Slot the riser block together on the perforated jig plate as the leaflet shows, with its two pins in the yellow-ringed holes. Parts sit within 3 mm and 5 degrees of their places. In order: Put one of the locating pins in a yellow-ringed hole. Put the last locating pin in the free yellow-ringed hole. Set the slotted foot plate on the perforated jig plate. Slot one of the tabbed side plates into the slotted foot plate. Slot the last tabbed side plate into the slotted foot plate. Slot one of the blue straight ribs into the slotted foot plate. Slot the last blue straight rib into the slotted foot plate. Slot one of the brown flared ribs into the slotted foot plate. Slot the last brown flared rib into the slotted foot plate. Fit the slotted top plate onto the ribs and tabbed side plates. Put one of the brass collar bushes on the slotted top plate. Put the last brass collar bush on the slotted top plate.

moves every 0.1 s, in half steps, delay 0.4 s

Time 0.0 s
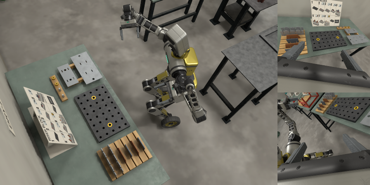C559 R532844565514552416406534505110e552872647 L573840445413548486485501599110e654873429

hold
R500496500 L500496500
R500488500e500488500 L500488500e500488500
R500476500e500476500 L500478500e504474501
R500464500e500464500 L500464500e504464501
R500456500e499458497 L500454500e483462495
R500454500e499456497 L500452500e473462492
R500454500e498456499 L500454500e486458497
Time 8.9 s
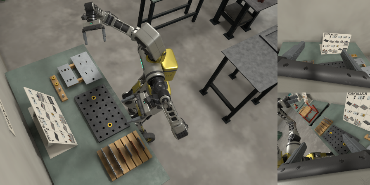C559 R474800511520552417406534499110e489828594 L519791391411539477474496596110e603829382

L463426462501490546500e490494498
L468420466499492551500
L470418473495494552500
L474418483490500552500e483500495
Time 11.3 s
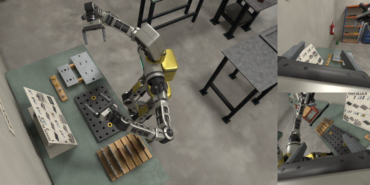C559 R474800511520552417406534499110e489828594 L477809415425509566566526571110e583836378

L520584478484498464500
L518566481488498471500
L515548484491498479500
L511532489493498484500
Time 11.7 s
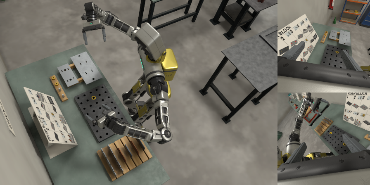C559 R474800511520552417406534499110e489827594 L479836411437544563574510567110e581839378

L505516493495498491500
L501504498
L500500500500500500500
hold
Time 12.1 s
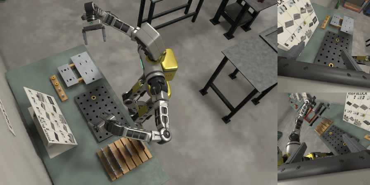C559 R474800511520552417406534499110e489827594 L483850407446561558574501568110e580840378

hold
R484520496499504504496
R465542491499506508488
R447564488497510512500 L499500502
R435578485498512516493
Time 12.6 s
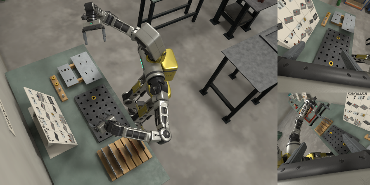C559 R474800511520552417406534499110e489827594 L483851407447563557573500568110e580841378

R430586486497512518500
R429586485497514518492
R429586485497514518500
R429588483500514517492
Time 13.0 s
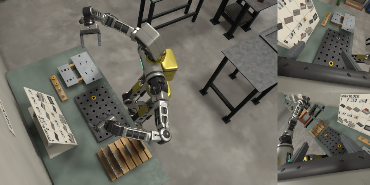C559 R466810509512552415404527504091e489832596 L483851407447563557573500568110e580841378

R433590480500516515500
R436590477501516513493
R442590473502518512500
R445592472505520510493
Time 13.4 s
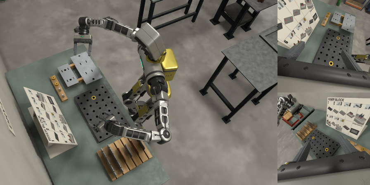C559 R450829506496551414402514512075e490842597 L483851407447563557573500568110e580841378

R448594469506522507500
R452594464505522504494
R458594460506524502500
R460596459506526500494
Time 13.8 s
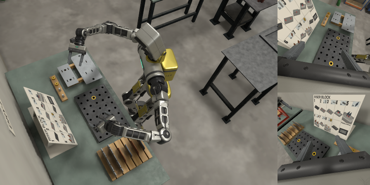C559 R437849500481551416403504525061e491851595 L483851407447563557573500568110e580841378

R463596457507526498500
R466596456506526496494
R467592457506526496500
R471588459506526496497
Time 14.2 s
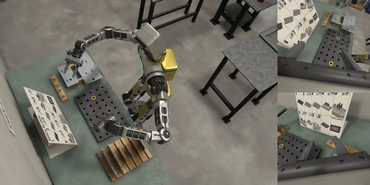C559 R427870492466554423409500540049e490857589 L483851407447563557573500568110e580841378

R476570467504522495500
R483550478503516497500
R491526490
R498508495
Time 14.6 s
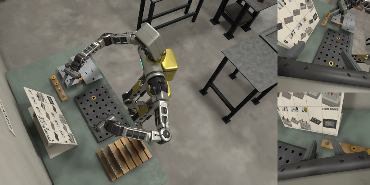C559 R419890483454558433417500556040e489864578 L483851407447563557573500568110e580841378

hold
hold
R493514495500502500495
R487530489498502499492
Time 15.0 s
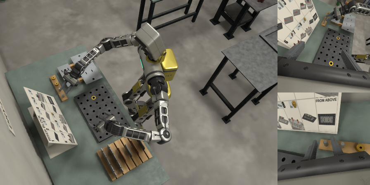C559 R416899479449560439423500564040e489868569 L483851407447563557573500568110e580841378

R489538485
R490536487500500500500
R492532488
R493526491
R497516497
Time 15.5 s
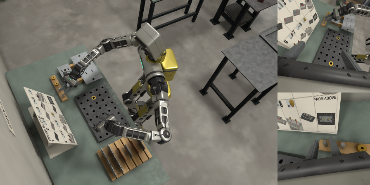C559 R415903477449560439424500564032e489869567 L483851407447563557573500568110e580841378

hold
R500500500
R498500499500500500468
hold
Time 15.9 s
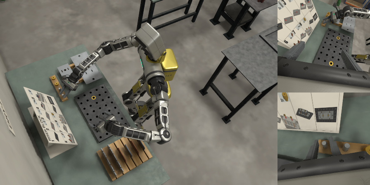C559 R413910475449560439423500564032e490870562 L483851407447563557573500568110e580841378

hold
hold
hold
hold
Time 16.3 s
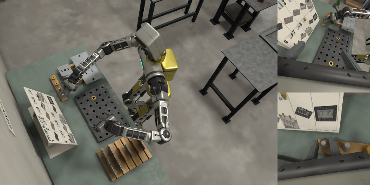C559 R413910475449560439423500564017e490870561 L483851407447563557573500568110e580841378

R500476500
R503452499
R514440492500496500500
R528446483500490500500
R548462470500482500500
R569484456500476500500
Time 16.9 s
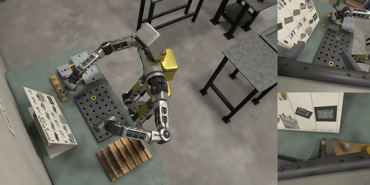C559 R413909475449560439424500564015e489870562 L483851407447563557573500568110e580841378

R583496447500470500500
R592498442500466500500
R597496439500466500500
R597496439501466498500
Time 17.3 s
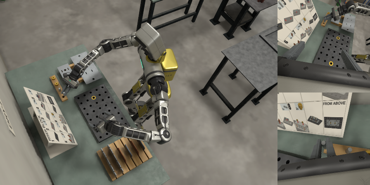C559 R419898471453560435419500559015e488867564 L483851407447563557573500568110e580841378

R596498441501466498500
R596498441498466499500
R598500442498466499500
R598500442500466500500
